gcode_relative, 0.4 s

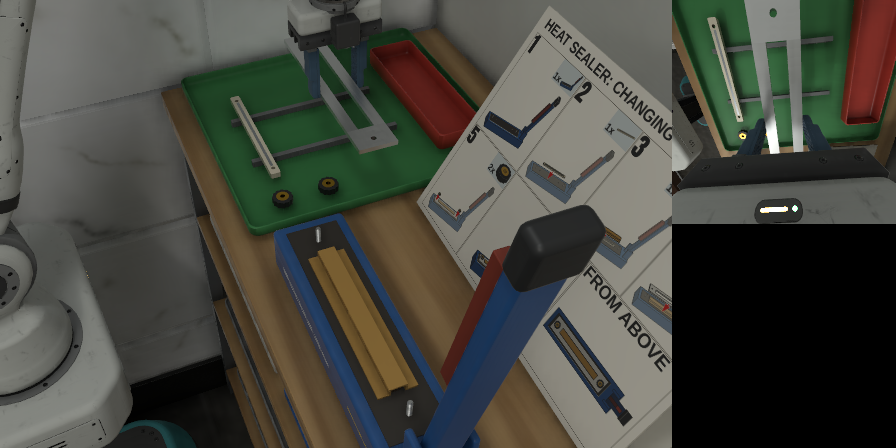R 554 92 120, 0 -1 -100, 100 -9 0, 51. Base. Camera 157 -687 717, 32 63 -70, 89 -46 -1

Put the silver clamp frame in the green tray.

G91 G1 X21.3 Y51.4 Z-47.1 A0.4 B0.3 C0.5 S41.7
